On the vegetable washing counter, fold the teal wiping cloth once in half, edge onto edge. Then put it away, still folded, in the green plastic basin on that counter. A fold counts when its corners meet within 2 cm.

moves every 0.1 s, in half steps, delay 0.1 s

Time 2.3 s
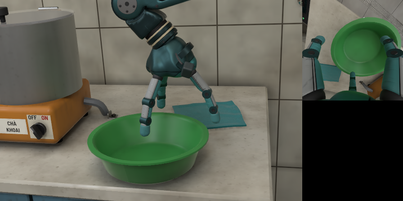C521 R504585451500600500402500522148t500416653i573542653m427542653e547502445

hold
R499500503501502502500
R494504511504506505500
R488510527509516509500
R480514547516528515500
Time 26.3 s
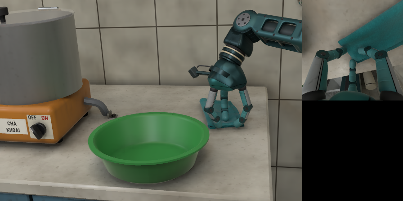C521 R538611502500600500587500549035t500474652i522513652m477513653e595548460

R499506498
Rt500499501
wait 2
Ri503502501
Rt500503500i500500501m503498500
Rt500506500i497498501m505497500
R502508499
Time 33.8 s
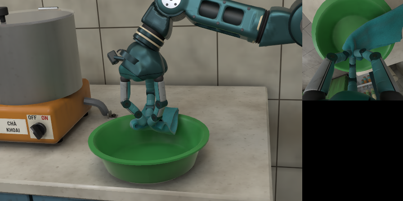C521 R489590454501600499595499530004t500491653i510506650m491505653e570540444

R492544464
R493544470
R495546476
R496546482
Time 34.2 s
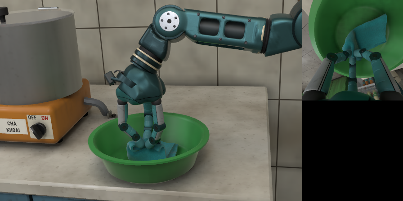C521 R488598447501600499595499530004t500491653i510506650m491505653e570541442

R498544486
R498536490
R499522494
hold
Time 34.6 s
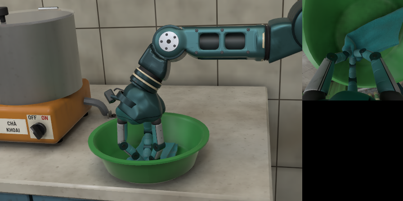C521 R488607445501600499595500530004t500491653i510506650m491505653e569540441

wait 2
Rt500528481i471483477m532481472
Rt500517488i480488486m523487482
Rt500497496i499499497m501499495
Rt500482500i513508502m486508500
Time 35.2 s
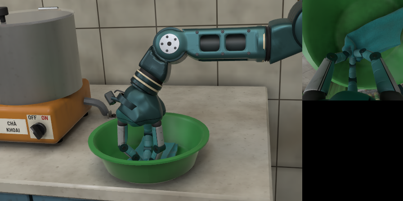C521 R488607445500600499595500530005t500491653i510506650m491505653e569540441

Rt500480501i516509503m483510501
Rt500483501i516509503m483510501
Rt500494500i507504501m493504500
Ri501501500m498501500
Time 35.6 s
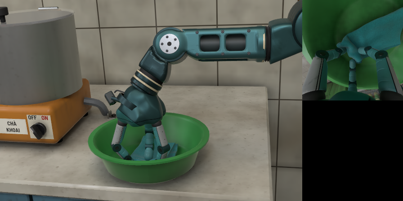C521 R488607445500600499595500530040t500471652i524514652m476514652e569540441

Ri498499499
Rt500505498i492495497m507496498
Rt500510497i487492495m512493495
Rt500510497i487493495m513492495
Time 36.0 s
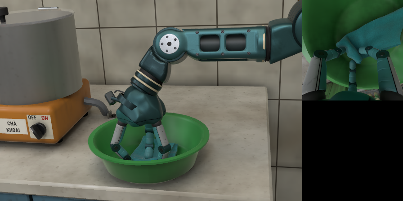C521 R488607445500600499595500530036t500473651i522513651m477513651e569540441

Ri493496498m507496498
Rt500501500i499500501m501499501
R500498500t500499501i502501502m498501502
R499484503t500498502i503502502m497502502
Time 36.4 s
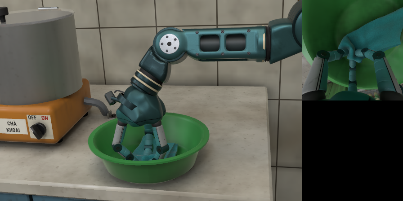C521 R488607445500600499595500530020t500479650i515509649m485509649e569540441

R500468504i503502502m497502502
R500452504
R503444505t500499501i502501501m498501501
R502436508
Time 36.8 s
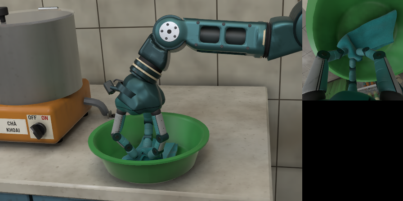C521 R488600445500600499595500530026t500478651i517510651m482510651e570541441

R503434512t500496501i505503501m495503501
R502426519t500494500i507504501m493504501
R504422522t500495500
R503434521
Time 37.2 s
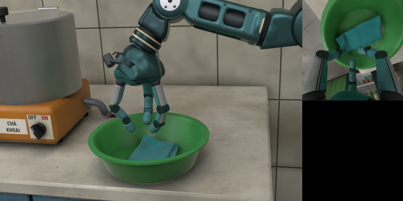C521 R488585448500600499595500530037t500473652i523513652m477514652e569540442

R504454514
R502476508
hold
hold
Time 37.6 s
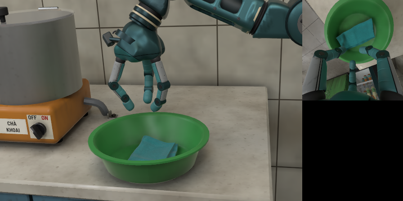C521 R489577451500600499595500530041t500471652i525514652m475515652e567539444

hold
R504496494t500493500i506503500m495503500
R508490488t500488500i511506500m490506500
R511486482t500485500i514508500m487508500
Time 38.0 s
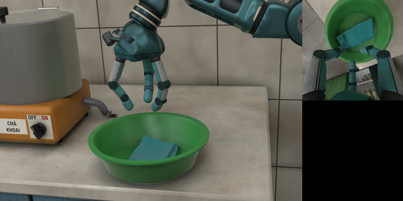C521 R489576450500600499595500530048t500467652i528516652m472516652e567539444

R514482478
R513480476
R514482478
R511486482
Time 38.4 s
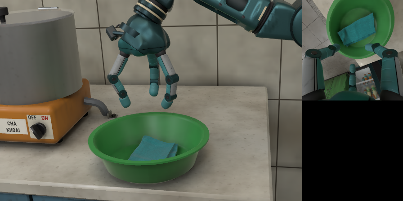C521 R492572446500600499595500530074t500455652i539523652m461523652e569540442

R509488487
R505492491
hold
hold
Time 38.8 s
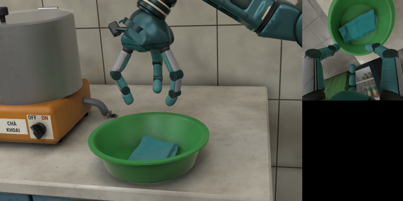C521 R493570443500600499595500530074t500455652i540523652m461523652e569541441

hold
R512502492
R524506480
R535508471
R542510463
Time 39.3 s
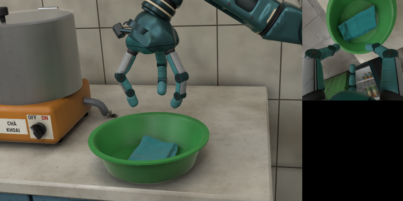C521 R497571441500600499595500530074t500455652i540523652m461523652e571542440

R545510459
R546512461
R538510467
R528508476
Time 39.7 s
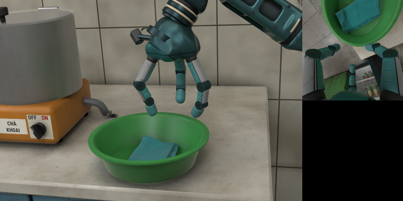C521 R506573433500600499595500530074t500455652i540523652m461523652e579547436

R516504486
hold
hold
hold
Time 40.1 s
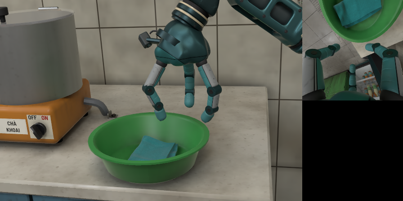C521 R509574430500600499595500530074t500455652i540523652m461523652e583548434

hold
hold
hold
hold
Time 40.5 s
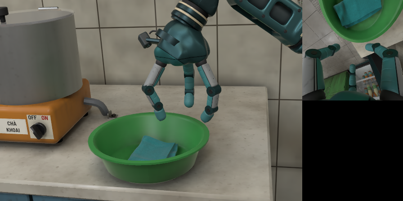C521 R509574431500600499595500530074t500455652i540523652m461523652e583548435

hold
hold
hold
hold
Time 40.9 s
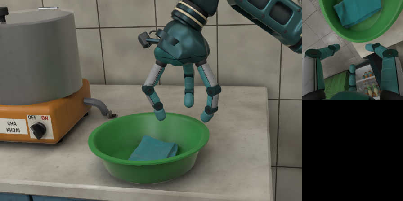C521 R509574431500600499595500530074t500455652i540523652m461523652e583548435

done
